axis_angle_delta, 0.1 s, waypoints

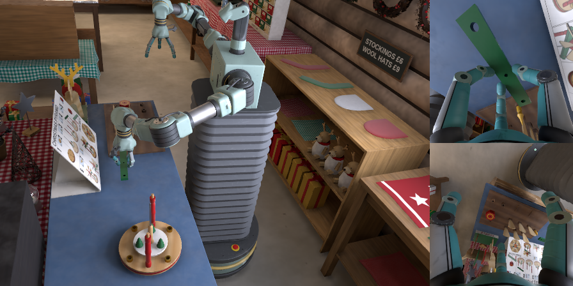R 334 -391 339, 0 0 -100, 0 100 0, 142, tips 0 -82 147, 71 41 147, -71 41 147. L 508 180 58, 0 0 -100, 100 7 0, 33, tips 0 30 147, 17 -12 146, -20 -12 145. Base. Camera 424 1394 1066, -20 -78 -59, -98 17 10

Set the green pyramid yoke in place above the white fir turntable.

right position: 0.0 0.0 0.0; rotation: -0.56 -0.78 0.27 0.1; index: 0.0 0.0 0.0; middle: 0.0 0.0 0.0
left position: -0.8 3.2 4.0; gripper: 1.8; thumb: 0.0 -0.8 -0.3; index: -0.1 0.6 -0.1; middle: -0.1 0.5 -0.1
base: 0.0 0.0 0.0
